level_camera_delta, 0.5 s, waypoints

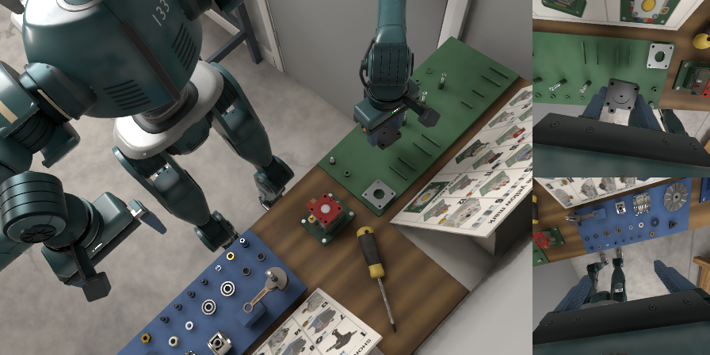R -333 590 162, 0 100 0, -74 0 -67, 110. L 77 785 437, 0 100 0, -84 0 -55, 49. Base. Camera 888, -18 89 41, 98 20 0

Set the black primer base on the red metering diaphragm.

R500500500 L431494424500586501490 B500500500
